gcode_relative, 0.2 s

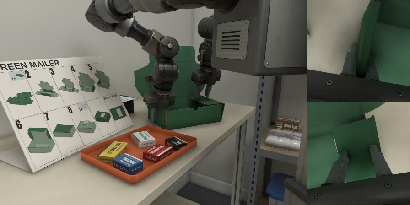R 526 16 97, 42 -3 -91, 18 -97 12, 40. L 484 230 23, 40 8 -91, 20 -98 0, 9. Base. Camera -412 444 308, 95 -22 -23, -23 -97 -1

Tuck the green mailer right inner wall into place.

T1 G91 G1 X2.8 Y-12.7 Z0.0 A2.6 B0.5 C0.0 S70.4
T2 G91 G1 X0.0 Y0.0 Z0.0 A0.0 B0.0 C0.0 S0.7
